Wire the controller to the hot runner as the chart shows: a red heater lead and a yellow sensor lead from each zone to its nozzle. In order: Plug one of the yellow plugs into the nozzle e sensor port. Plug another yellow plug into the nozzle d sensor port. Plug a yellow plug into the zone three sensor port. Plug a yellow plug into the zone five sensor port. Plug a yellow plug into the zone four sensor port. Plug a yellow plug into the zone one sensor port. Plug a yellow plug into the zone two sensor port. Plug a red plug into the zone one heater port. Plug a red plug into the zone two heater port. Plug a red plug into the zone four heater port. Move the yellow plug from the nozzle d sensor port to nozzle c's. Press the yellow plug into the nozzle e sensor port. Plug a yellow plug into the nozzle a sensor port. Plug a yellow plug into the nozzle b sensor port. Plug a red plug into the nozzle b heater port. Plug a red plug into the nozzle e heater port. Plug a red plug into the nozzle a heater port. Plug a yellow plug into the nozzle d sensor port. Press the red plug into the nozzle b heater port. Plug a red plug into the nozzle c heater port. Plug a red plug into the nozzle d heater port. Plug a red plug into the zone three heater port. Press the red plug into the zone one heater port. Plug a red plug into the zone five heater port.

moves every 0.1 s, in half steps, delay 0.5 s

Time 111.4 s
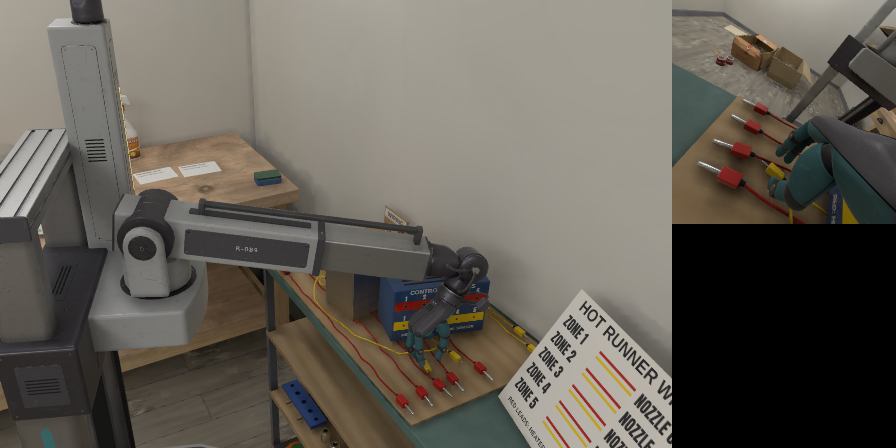C529 R558746545509599490405506469028t515526622i524569623m506569623r491532578l482533570e554691561

R503520499
R502524501
R500522500
hold
R501502498
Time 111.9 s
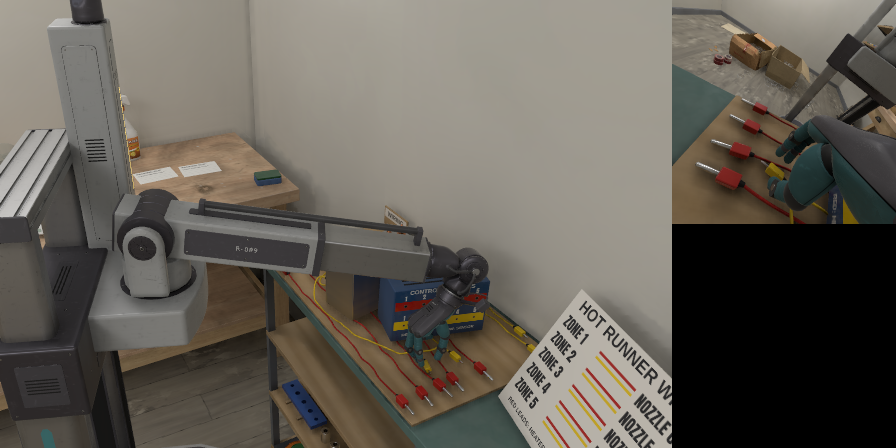C529 R558746544509599490405505469028t515526622i524569623m506569623r491532578l482533570e554692560

hold
R501502498
Rm500501501
Rt500503500i500497500m500500501
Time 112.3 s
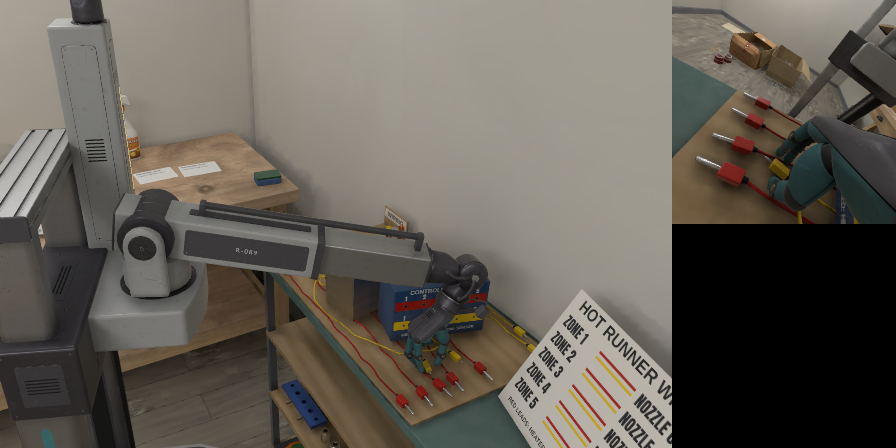C529 R558751545509599490405505469028t515526622i524569623m506569623r491532578l482533570e555696561

Rt500506500i500494500m500496501
Ri500493500
Rt500505500i500493499m500495500
Rt500505500i500494499m500493499
Rt500505500m500498499
Ri500497499
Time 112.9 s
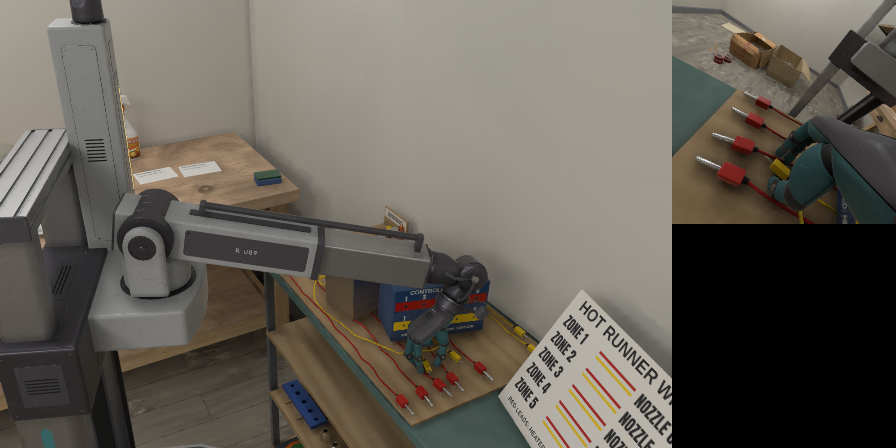C529 R558751545509599490405505469027t515526622i524569623m506568623r491532578l482533570e555696560

Rt501509496i499496499m500493497r500499499
Rt503525488i498488496m499483494r500499496l501499498
Rt506538477i496480493m499476490l501499496
Rt507539474i496477491m499479489r500499496l502499496
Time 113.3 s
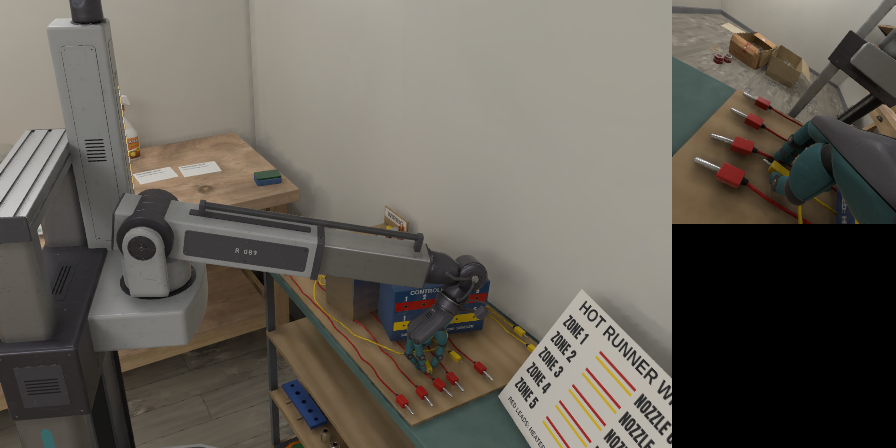C529 R558751544508599490405505469016t515533622i524560622m506566624r491532578l482533570e555696560

Rr500499496l502500496
Rt507539474r500499496l502500496
Rt507539474i499476490m501480489r500499496l501499496
Rt507539474r500499496l500499496
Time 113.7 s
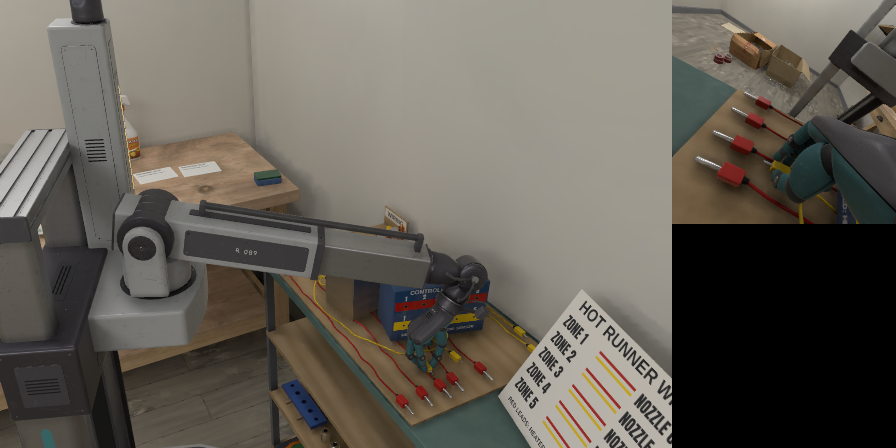C529 R558751544509599490405505469010t514536622i524560622m506562622r491531578l482533570e555696560

Rr500499496l500499496
hold
Rr500499496l500500498
R500498500
